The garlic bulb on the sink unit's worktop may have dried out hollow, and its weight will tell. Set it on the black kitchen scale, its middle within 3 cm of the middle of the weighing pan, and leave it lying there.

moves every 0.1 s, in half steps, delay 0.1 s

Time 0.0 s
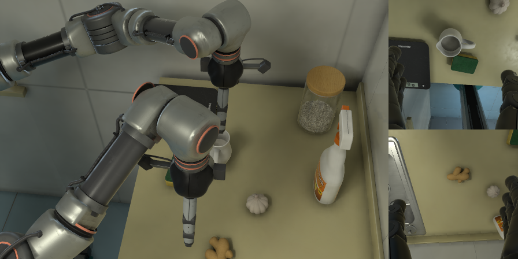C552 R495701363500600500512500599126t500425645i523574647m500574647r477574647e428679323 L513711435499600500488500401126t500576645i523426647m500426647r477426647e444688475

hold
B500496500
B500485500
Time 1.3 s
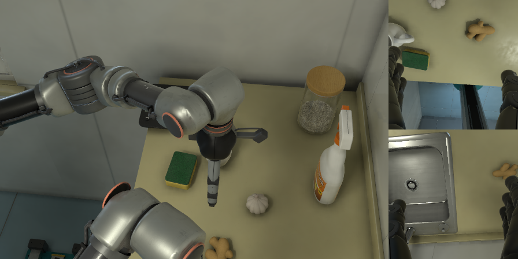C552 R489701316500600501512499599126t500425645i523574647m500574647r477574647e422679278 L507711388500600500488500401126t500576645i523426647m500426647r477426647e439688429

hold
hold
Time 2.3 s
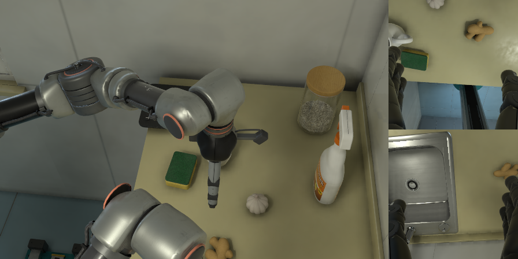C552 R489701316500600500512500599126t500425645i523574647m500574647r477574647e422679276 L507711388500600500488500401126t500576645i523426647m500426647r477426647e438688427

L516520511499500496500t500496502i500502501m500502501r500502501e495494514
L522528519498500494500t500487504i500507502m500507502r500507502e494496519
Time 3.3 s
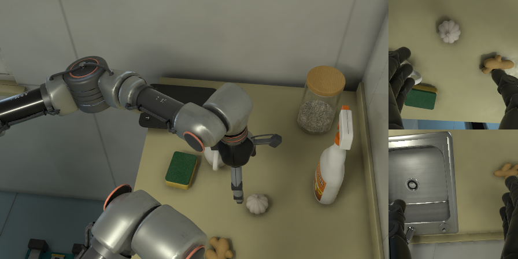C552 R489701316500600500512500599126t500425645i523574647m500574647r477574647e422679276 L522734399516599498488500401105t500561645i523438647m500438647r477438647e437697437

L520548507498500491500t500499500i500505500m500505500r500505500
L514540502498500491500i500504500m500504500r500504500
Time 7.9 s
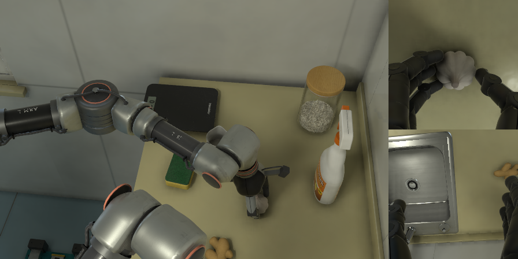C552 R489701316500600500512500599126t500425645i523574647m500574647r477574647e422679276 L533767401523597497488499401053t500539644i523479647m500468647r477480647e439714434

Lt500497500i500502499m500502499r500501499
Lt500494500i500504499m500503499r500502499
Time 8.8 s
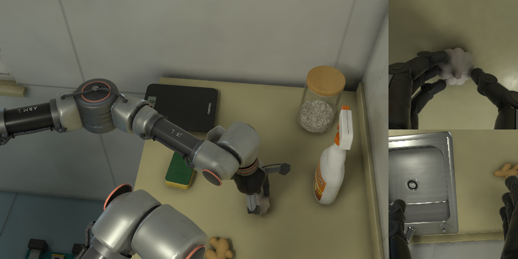C552 R489701316500600500512500599126t500425645i523574647m500574647r477574647e422679276 L533764401523597496488499401040t500531644i523485646m500473646r477485646e439712434

L498448501t500501501i500499501m500500501r500498501
L500512500t500497501i500502501m500504501r500501502
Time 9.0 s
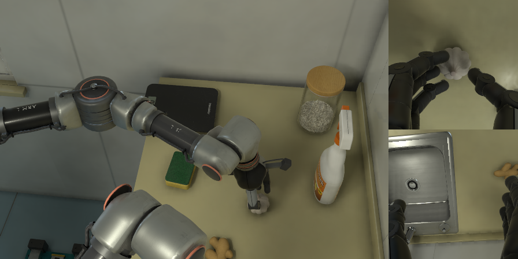C552 R489701316500600500512500599126t500425645i523574647m500574647r477574647e422679276 L533758401523597496488499401035t500528644i523487645m500475646r477488645e439710434

Lt500497501i500503501
Lm500505500r500504501
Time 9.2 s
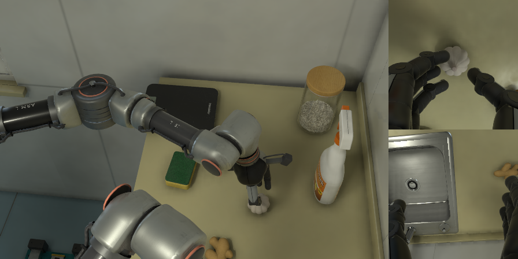C552 R489701316500600500512500599126t500425645i523574647m500574647r477574647e422679276 L533758401523597497488499401035t500528644i523486646m500476647r477487646e439710434

Lt500496500i500505500m500506500r500505500
Lt500495500i500505500m500506500r500506500
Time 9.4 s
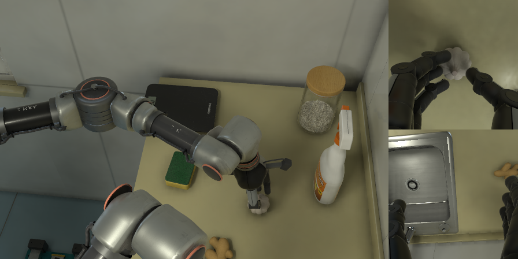C552 R489701316500600500512500599126t500425645i523574647m500574647r477574647e422679276 L533760401523597496488499401029t500526645i523489647m500479647r477489647e439711434

Lt500495500i500505500m500506500r500505500
Lt500495500i500504500m500506500
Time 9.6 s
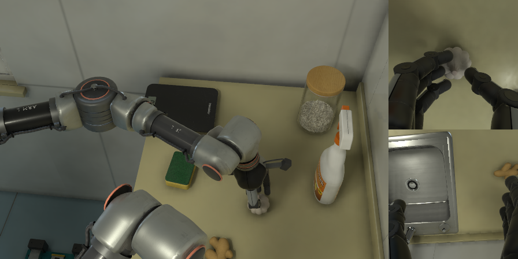C552 R489701316500600500512500599126t500425645i523574647m500574647r477574647e422679276 L533760401523597497488499401023t500524645i523492647m500483647r477492647e439711434

Lt500495500m500506500
Lt500495500m500506500
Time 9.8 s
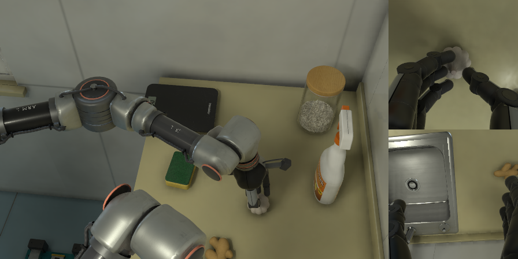C552 R489701316500600500512500599126t500425645i523574647m500574647r477574647e422679276 L533760401523597497488499401017t500521645i523494647m500486647r477495647e439711434

Lt500495500i500501500m500506500
Lt500495500m500501500
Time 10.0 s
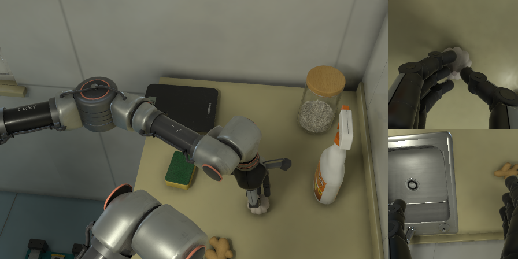C552 R489701316500600500512500599126t500425645i523574647m500574647r477574647e422679276 L533760401523597497488499401011t500518645i523495647m500489647r477495647e439711434

Lt500497500i500492500m500497499r500492500
L502500499501500502500t500503500i500487500m500491499r500487500
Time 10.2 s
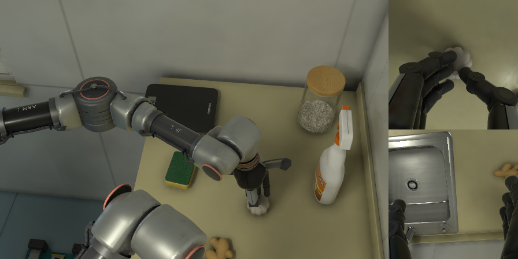C552 R489701316500600500512500599126t500425645i523574647m500574647r477574647e422679276 L533760401523597497488499401008t500516645i523496647m500490648r477495647e439711434

L502500499501500504500t500511500i500482500m500484499r500483500
L502500499499500506500t500518500i500484500m500483500r500482500
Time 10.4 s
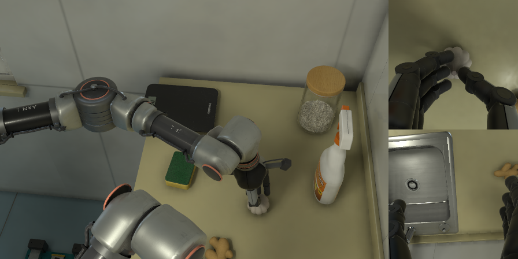C552 R489701316500600500512500599126t500425645i523574647m500574647r477574647e422679276 L533760401523597497488500401011t500515645i523490647m500487647r477490647e439711433

L502500499499500506500t500518500i500482500m500483500r500482500
L503500500502500506500t500518500i500481500m500483500r500481500
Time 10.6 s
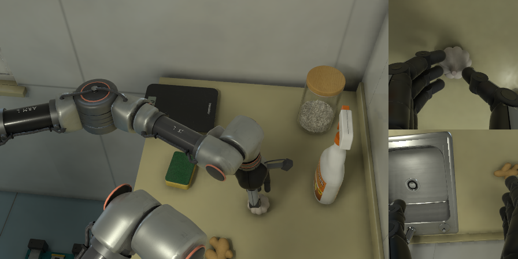C552 R489701316500600500512500599126t500425645i523574647m500574647r477574647e422679276 L533760401521598496488499401030t500524645i523479647m500476647r477479647e440710431

L503498500502500506500t500518500i500480500m500483500r500481500
L502500499501500504500t500519500i500480500m500482500r500481500
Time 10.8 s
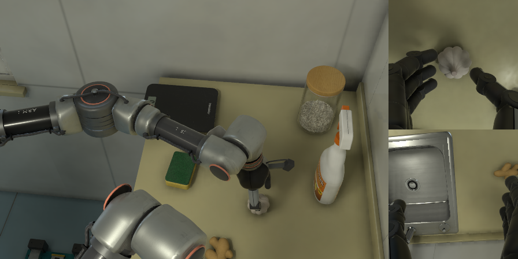C552 R489701316500600500512500599126t500425645i523574647m500574647r477574647e422679276 L533760401518598497488499401050t500534645i523468647m500467647r477468647e440710428

L502504499501500504500m500487500r500486500
L502510499502500506500t500509499r500492499
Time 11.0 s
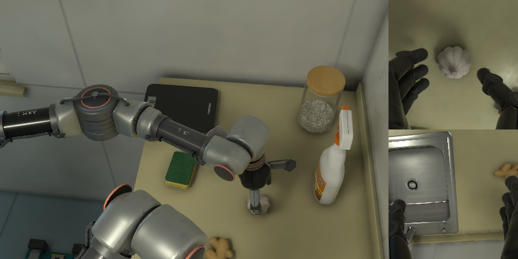C552 R489701316500600500512500599126t500425645i523574647m500574647r477574647e422679276 L534760401516599497488499401071t500545646i523456647m500456647r477456647e441709426

L502514499502500506500
L503522498502500506500
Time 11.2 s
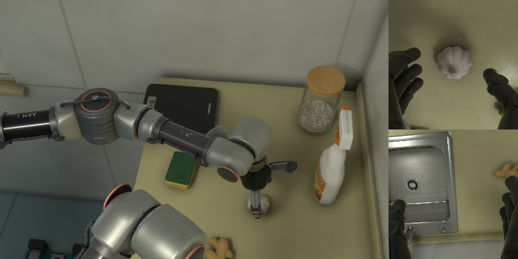C552 R489701316500600500512500599126t500425645i523574647m500574647r477574647e422679276 L534761401514599497488499401084t500551645i523449647m500449647r477449647e442709423

L503528500502500506500
L500520500
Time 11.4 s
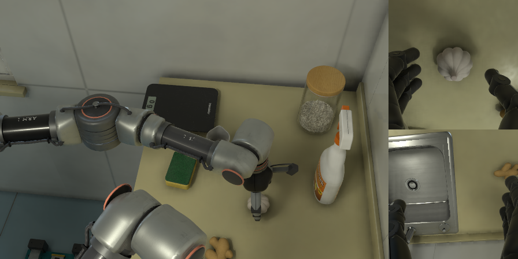C552 R489701316500600500512500599126t500425645i523574647m500574647r477574647e422679276 L534763401512599498488499401086t500553645i523449647m500449647r477448646e442710418

hold
hold
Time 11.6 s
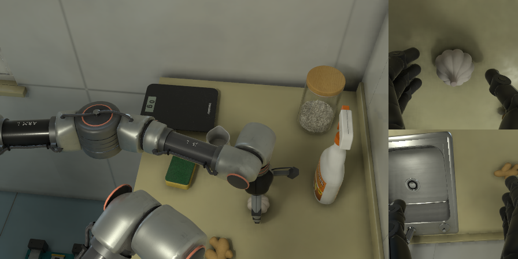C552 R489701316500600500512500599126t500425645i523574647m500574647r477574647e422679276 L534766400510599498488500401087t500553645i523449647m500449647r477448646e442711415

hold
hold
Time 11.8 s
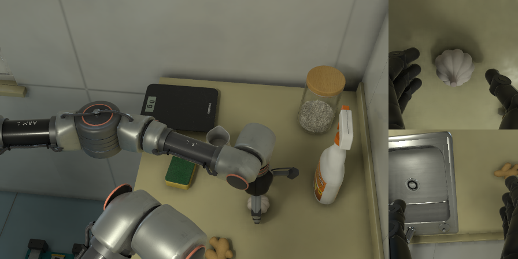C552 R489701316500600500512500599126t500425645i523574647m500574647r477574647e422679276 L534766401510599498488500401087t500553645i523449647m500449647r477448646e442711415

L502504499
L502510499
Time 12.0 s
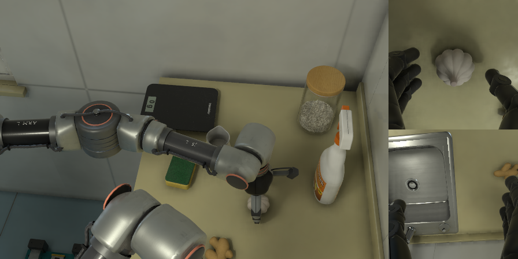C552 R489701316500600500512500599126t500425645i523574647m500574647r477574647e422679276 L534766401510599499488500401087t500553645i523449647m500449647r477448646e442711415

L500512500
L500510500
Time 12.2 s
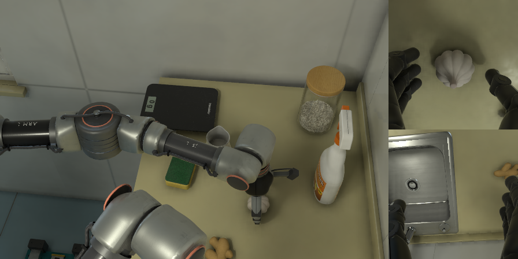C552 R489701316500600500512500599126t500425645i523574647m500574647r477574647e422679276 L534767400510599498488500401087t500553645i523449647m500449647r477448646e442711415

L500508500
L500508500
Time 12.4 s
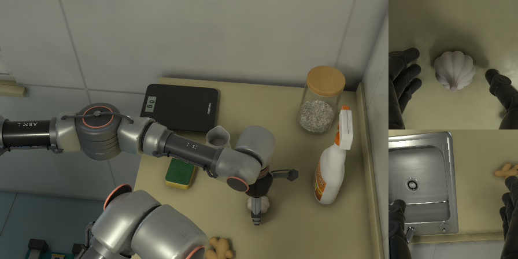C552 R489701316500600500512500599126t500425645i523574647m500574647r477574647e422679276 L534768401510599498488500401087t500553645i523449647m500449647r477448646e442712415

L501508502
L500506500
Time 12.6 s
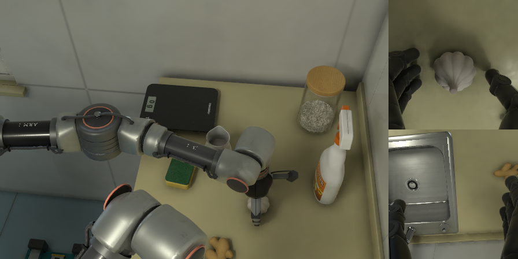C552 R489701316500600500512500599126t500425645i523574647m500574647r477574647e422679276 L534769401510599499488500401087t500553645i523449647m500449647r477448646e442713415

L500506500
L500506500
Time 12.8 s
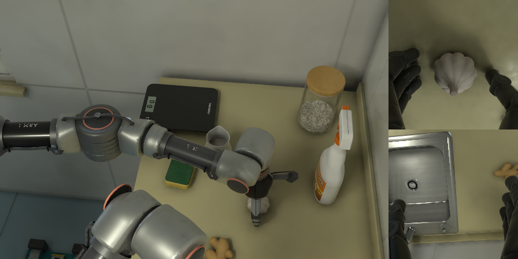C552 R489701316500600500512500599126t500425645i523574647m500574647r477574647e422679276 L534770400510599499488500401087t500553645i523449647m500449647r477448646e442713415

L500500500
Lr500500501
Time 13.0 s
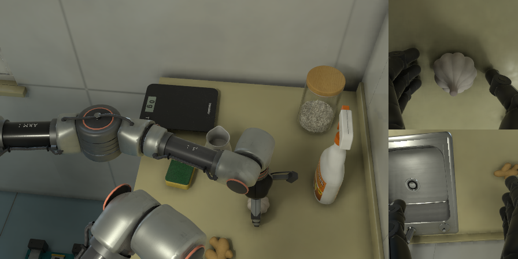C552 R489701316500600500512500599126t500425645i523574647m500574647r477574647e422679276 L534770400510599499488500401087t500553645i523449647m500449647r477448646e442713414

hold
hold
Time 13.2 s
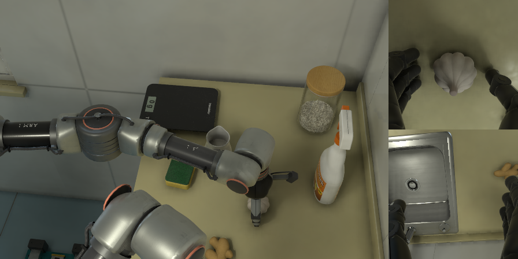C552 R489701316500600500512500599126t500425645i523574647m500574647r477574647e422679276 L534770401510599499488500401087t500553645i523449647m500449647r477448646e442713415

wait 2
L500500500
L500498500
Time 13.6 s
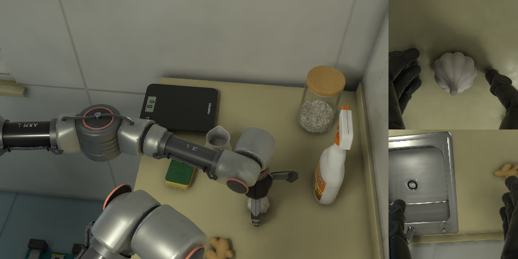C552 R489701316500600500512500599126t500425645i523574647m500574647r477574647e422679276 L534769401510599499488500401087t500553645i523449647m500449647r477448647e442713415

Lr500501500
hold
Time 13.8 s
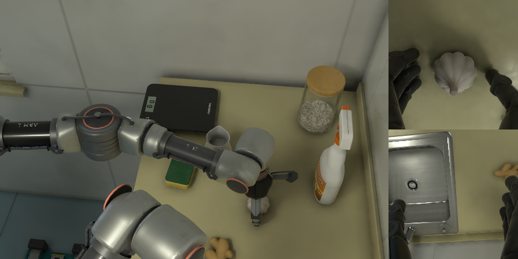C552 R489701316500600500512500599126t500425645i523574647m500574647r477574647e422679276 L534769401510599499488500401087t500553645i523449647m500449647r477448647e442713415

hold
L504500499t500495501i500504500m500504500r500504500
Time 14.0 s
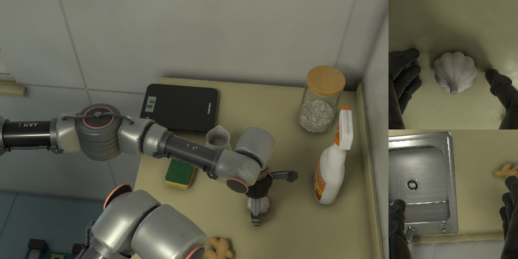C552 R489701316500600500512500599126t500425645i523574647m500574647r477574647e422679276 L534769401510599499488500401087t500553645i523449647m500449647r477448647e442713415

L507500500t500495501
Lt500496500i500504500m500504500r500504500
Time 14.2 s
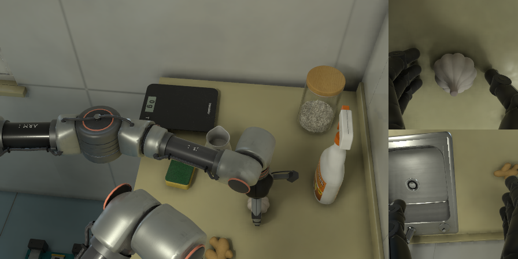C552 R489701316500600500512500599126t500425645i523574647m500574647r477574647e422679276 L534769401510599498488500401083t500551645i523450647m500450647r477450647e443713413

Lt500497500i500504500m500504500r500504500
Li500504500m500504500r500504500
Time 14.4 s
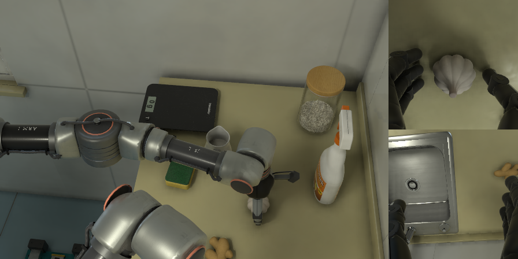C552 R489701316500600500512500599126t500425645i523574647m500574647r477574647e422679276 L535769400510599498488500401079t500549645i523452647m500452647r477452647e443712410

Lt500498500i500504500m500505500r500505500
Lt500497500i500504500m500505500r500505500
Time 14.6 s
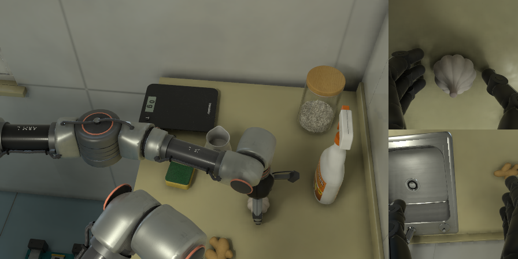C552 R489701316500600500512500599126t500425645i523574647m500574647r477574647e422679276 L535769401510599498488500401076t500548645i523455647m500455647r477454647e443712410

Li500505500m500505500r500505500
Lt500497500i500505500m500505500r500505500
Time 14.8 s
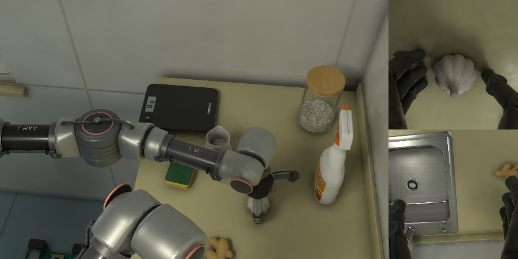C552 R489701316500600500512500599126t500425645i523574647m500574647r477574647e422679276 L535769401510599499488500401071t500547645i523457647m500458647r477457647e443712410

Lt500497500i500505500m500505500r500505500
L500500500t500496500i500505500m500505500r500505500
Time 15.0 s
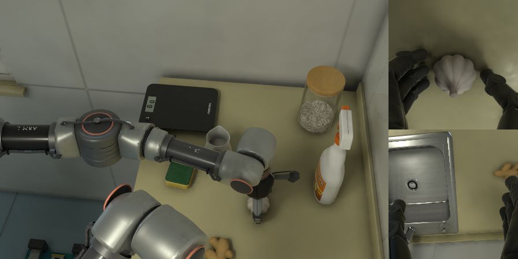C552 R489701316500600500512500599126t500425645i523574647m500574647r477574647e422679276 L535769400510599499488500401067t500546645i523460647m500461647r477460647e443712410

Lt500496500i500505500m500505500r500505500
Lt500495500i500505500m500505500r500505500
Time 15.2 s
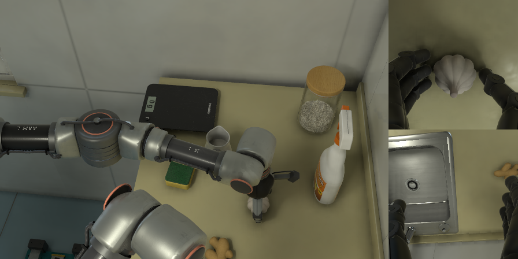C552 R489701316500600500512500599126t500425645i523574647m500574647r477574647e422679276 L535769400510599499488500401062t500544645i523463647m500464647r477463647e443712410

Lt500495500i500505500m500505500r500505500
Lt500495500i500505500m500505500r500505500
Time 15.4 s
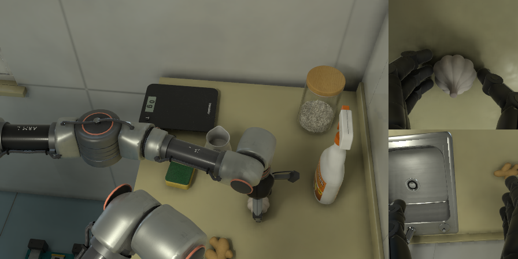C552 R489701316500600500512500599126t500425645i523574647m500574647r477574647e422679276 L535769400510599499488500401057t500541645i523466647m500466647r477466647e443712410

Lt500495500i500506500m500505500r500505500
Lt500500499i500506500m500501500r500506500
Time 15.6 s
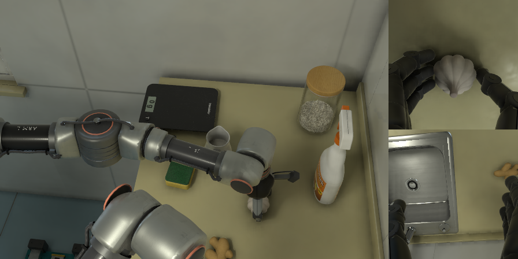C552 R489701316500600500512500599126t500425645i523574647m500574647r477574647e422679276 L535769400510599499488500401054t500539645i523469647m500468647r477469647e443712410

Li500506500r500506500
Li500506500r500506500
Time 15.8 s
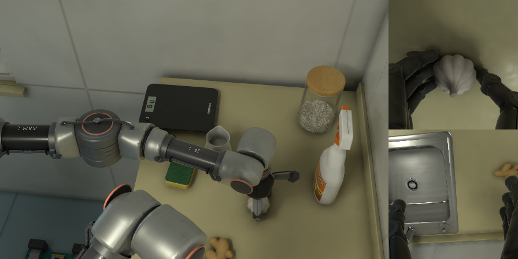C552 R489701316500600500512500599126t500425645i523574647m500574647r477574647e422679276 L535769400510599499488500401054t500539645i523472647m500468647r477472647e443712410

Li500506499r500506499
Li500506499r500506499
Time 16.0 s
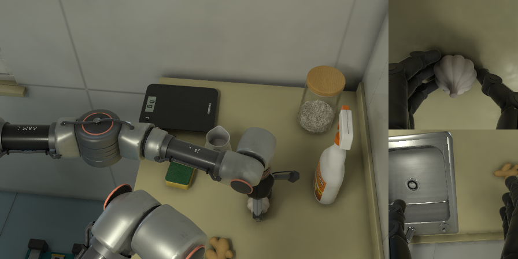C552 R489701316500600500512500599126t500425645i523574647m500574647r477574647e422679276 L535769400510599499488500401055t500540645i523476647m500468647r477475647e443712410

Li500506500r500501500
hold
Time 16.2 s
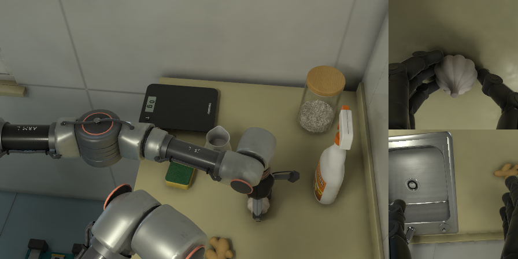C552 R489701316500600500512500599126t500425645i523574647m500574647r477574647e422679276 L535769400510599499488500401055t500541644i523479646m500468647r477477647e443712410

Li500499500m500501500r500501500
Lt500493500i500501499m500504499r500504499
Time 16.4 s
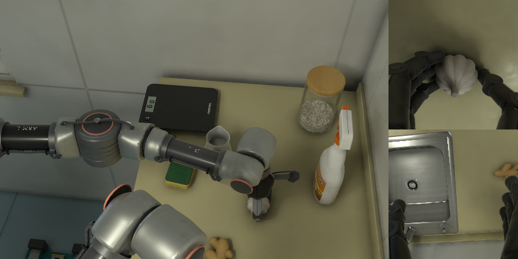C552 R489701316500600500512500599126t500425645i523574647m500574647r477574647e422679276 L535769400510599499488500401055t500541644i523480647m500468647r477477647e443712410

Lt500488499i500504498m500506499r500506498
Lt500486499i500507498m500507499r500508498
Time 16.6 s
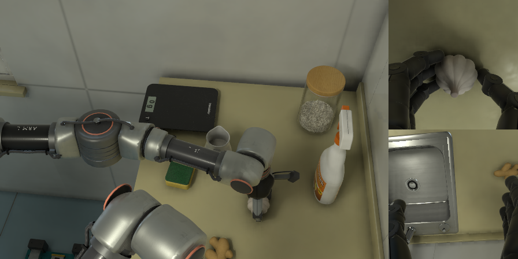C552 R489701316500600500512500599126t500425645i523574647m500574647r477574647e422679276 L535769400510599499488500401053t500540645i523480647m500469647r477477647e443712410

L500496500t500487498m500507498
L500490500t500486498i500508498m500509498r500508498
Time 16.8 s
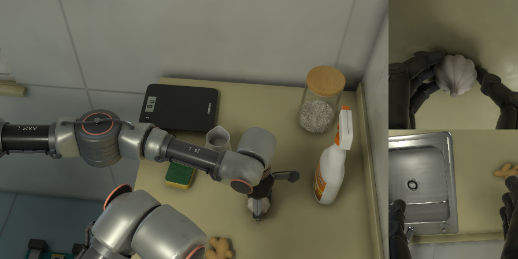C552 R489701316500600500512500599126t500425645i523574647m500574647r477574647e422679276 L535769400510599499488500401051t500539645i523480646m500470647r477478646e443712410

L497486500
L497482500
